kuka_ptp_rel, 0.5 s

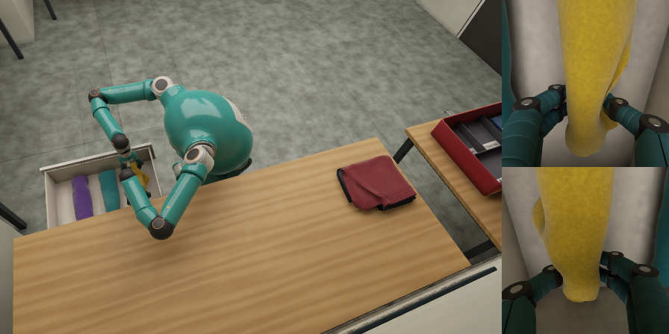R joints 109 47 -76 124 83 -88 107, 378 -34 691, -3 1 -100, 99 -10 -3, 23, tips 0 -25 146, 12 15 147, -12 15 147. L joints 100 71 -70 131 83 -86 78, 399 163 692, -2 0 -100, -99 10 2, 23, tips 0 26 146, 12 -14 147, -12 -16 146. Torso joints 278. Base. Camera 336 993 2130, -31 -46 -83, -89 44 8

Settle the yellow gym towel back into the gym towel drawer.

R: PTP_REL {A1 2.92, A2 1.88, A3 1.88, A4 -2.54, A5 6.02, A6 -1.06, A7 -4.30}
R: GRIP(8.3)
L: PTP_REL {A1 3.05, A2 -0.06, A3 2.23, A4 -3.42, A5 6.50, A6 -2.83, A7 -2.04}
L: GRIP(9.0)
L: SET_index({index_x 0.0, index_y -1.0, index_z 0.8})
